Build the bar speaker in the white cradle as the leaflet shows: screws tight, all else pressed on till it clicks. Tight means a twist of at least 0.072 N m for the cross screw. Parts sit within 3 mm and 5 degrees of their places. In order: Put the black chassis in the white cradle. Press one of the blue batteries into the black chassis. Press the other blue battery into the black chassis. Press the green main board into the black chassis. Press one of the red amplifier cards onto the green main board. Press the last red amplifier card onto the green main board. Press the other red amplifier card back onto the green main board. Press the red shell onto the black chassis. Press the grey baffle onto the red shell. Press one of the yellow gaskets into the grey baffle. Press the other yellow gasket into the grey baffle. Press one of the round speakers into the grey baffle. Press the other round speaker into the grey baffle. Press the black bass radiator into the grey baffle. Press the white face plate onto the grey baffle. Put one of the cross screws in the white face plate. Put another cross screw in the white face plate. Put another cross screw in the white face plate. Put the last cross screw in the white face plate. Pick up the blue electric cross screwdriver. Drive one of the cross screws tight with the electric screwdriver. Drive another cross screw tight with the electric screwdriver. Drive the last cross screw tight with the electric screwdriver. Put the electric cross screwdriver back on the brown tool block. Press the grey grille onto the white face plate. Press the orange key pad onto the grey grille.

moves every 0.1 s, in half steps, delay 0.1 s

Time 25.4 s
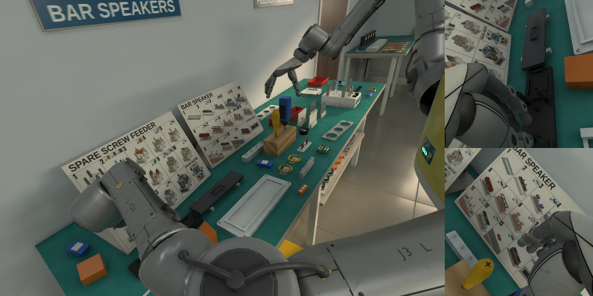C530 R552578493500600500405500530104t509490633i525612635m507613635r489613631e643473462 L439622361500600500480500402012t516463635i526435635m507435635r489457571e498561282

L513494522t500503500i500497500m500497500
L516498530i500499500m500499500
L515498529t499505500i500495500m500495500
L513498519t499507500i500493500m500493500
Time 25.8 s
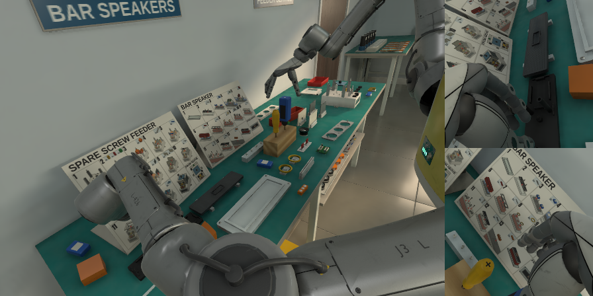C530 R552578493500600500405500530104t509490633i525612635m507613635r489613631e642473462 L442621367501600500480500402018t516467635i526432635m507432635r489457571e497561285

Lt498510499i500490500m500490500
L503498500t498511499i500489500m500489500
Lt498511500i500489500m500489500
Lt498511500i500489500m500489500
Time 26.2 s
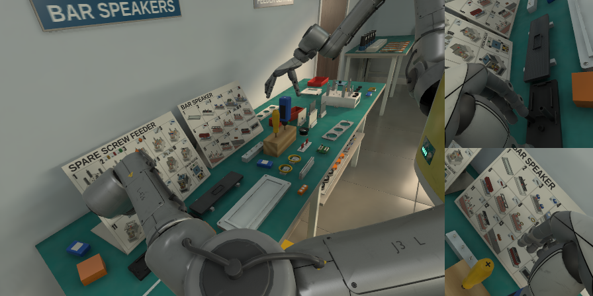C530 R552578493500600500405500530104t509490633i525612635m507613635r489613631e642473462 L443621369501600500480500402046t514480634i526418635m507418635r489457571e497561285

Lt498511500i500489500m500489500
Li499492500m500494500
Lt498508500i497491501m499508497
Lt498512501i494486501m499530480
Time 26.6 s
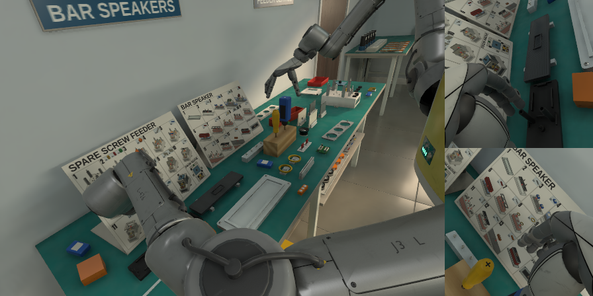C530 R552578493500600500405500530104t509490633i525612635m507613635r489613631e642473462 L443621369501600500480500402066t512491634i525407636m507409635r489457571e497561285

Lt497516499i493484499m500541457
Lt498514498i494488497m501530453
Li496494498m501512473
Lm501503491
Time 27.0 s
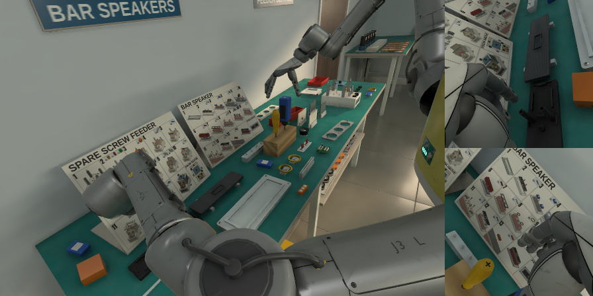C530 R552578493500600500405500530104t509490633i525612635m507613635r489613631e643473462 L443621369501600500480500402071t509508633i517389635m506452588r489457571e497561285

Lm500500495
hold
L501500498
L503504497500498500500
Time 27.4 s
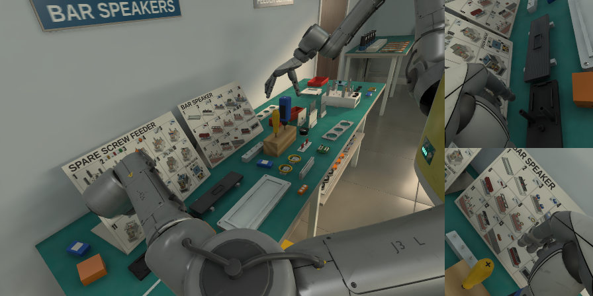C530 R552578493500600500405500530104t509490633i525612635m507613635r489613631e643473462 L443621369501600500480500402074t509510633i516388634m507453581r489457571e497561285

L503510497e500500503
L503516497499498502500
L501518498t500499501i500502501
L501522498502498501500
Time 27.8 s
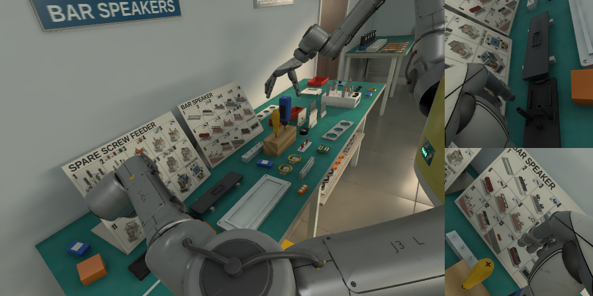C530 R552578493500600500405500530104t509490633i525612635m507613635r489613631e642473462 L443624368500600499482499402074t509510633i516388634m507453581r489457571e497562285

L501522498t500497501i500501500
L503520497t500498500i500501500
L503516497500500500500t500499500
L501512498
